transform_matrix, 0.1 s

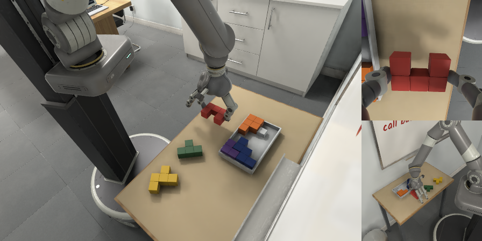R 496 45 83, -2 1 -100, -91 41 3, 82, tips 0 -58 176, 30 102 173, 0 48 178, -30 104 173. Base. Camera 595 -503 646, -28 62 -74, 95 28 -12
matrix: -0.414 -0.910 -0.024 0.496 -0.910 0.414 0.009 0.045 0.002 0.026 -1.000 0.083; gripper: 0.082; thumb: 0.000 -0.058 0.176; index: 0.030 0.102 0.173; middle: 0.000 0.048 0.178; ring: -0.030 0.104 0.173
base: 0.000 0.000 0.000

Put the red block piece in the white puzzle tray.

matrix: -0.414 -0.910 -0.022 0.497 -0.910 0.414 0.010 0.045 0.001 0.024 -1.000 0.083; gripper: 0.068; thumb: 0.000 -0.033 0.173; index: 0.030 0.099 0.175; middle: 0.000 0.012 0.169; ring: -0.030 0.103 0.172
